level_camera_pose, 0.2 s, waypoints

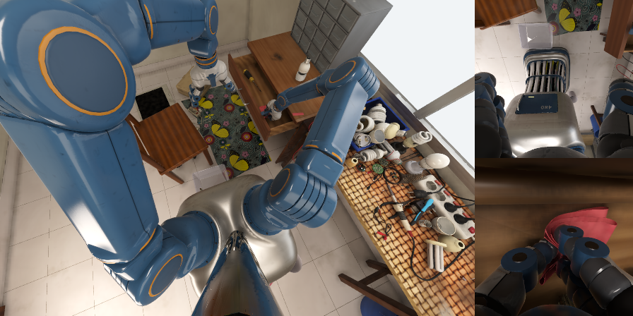R 190 777 573, -18 95 26, -33 -31 89, 0, tips 0 -7 116, 17 9 120, -17 9 120. L -84 425 403, 0 100 0, 93 0 36, 115, tips 0 72 116, 15 -71 117, -15 -71 117. Camera 811, 0 93 36, 100 0 0
R547694393482595526467469589000t500500500i500500500m500500500 L479606351500600500593500536115t500500500i500500500m500500500

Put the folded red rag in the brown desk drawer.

R547694393482595526467469589018t500484500i498512497m502512497
